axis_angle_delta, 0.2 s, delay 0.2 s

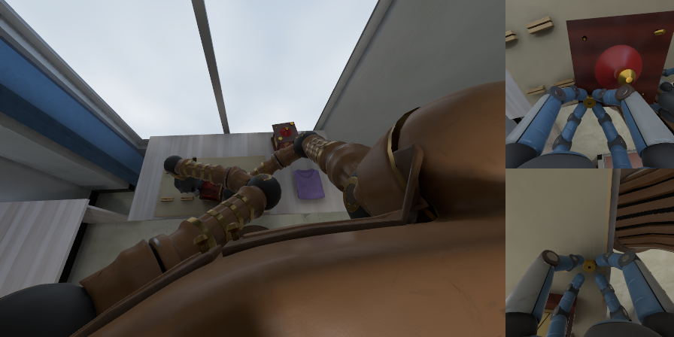R 364 -12 779, 0 0 -100, -44 90 0, 37, tips 0 -28 178, 29 0 179, -1 28 179, -28 1 179. L 507 171 940, 0 1 -100, 20 -98 -1, 22, tips 0 20 178, 20 0 178, 0 -21 179, -21 -1 178. Camera 94 -23 1848, 41 -15 -90, -35 -94 0

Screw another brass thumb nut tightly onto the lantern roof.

right position: 0.0 0.0 0.0; gripper: 3.7; thumb: 0.0 0.0 0.0; index: 0.0 0.0 0.0; middle: 0.0 0.0 0.0; ring: 0.0 0.0 0.0
left position: -0.1 -0.2 0.0; rotation: -0.01 0.00 -1.00 42.9; gripper: 0.7; thumb: 0.0 -0.3 -0.1; index: -0.8 0.0 -0.4; middle: -0.1 0.9 -0.4; ring: 0.8 0.1 -0.3
